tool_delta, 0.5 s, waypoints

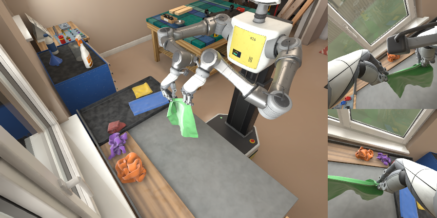R -6 739 803, 21 97 -14, -96 18 -20, 0, tips 17 44 135, 26 56 136, 6 55 137, -11 51 131. L 78 661 691, 1 100 0, 81 -1 59, 0, tips 17 -42 135, 27 -54 136, 7 -54 136, -11 -51 132. Base. Camera 1061, -5 72 70, 100 7 0

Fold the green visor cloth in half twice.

R508497500499499500501t502521492i497489496m501492495r500501500 L498500498500500500500t503475490i495514494m499506496 B500500500
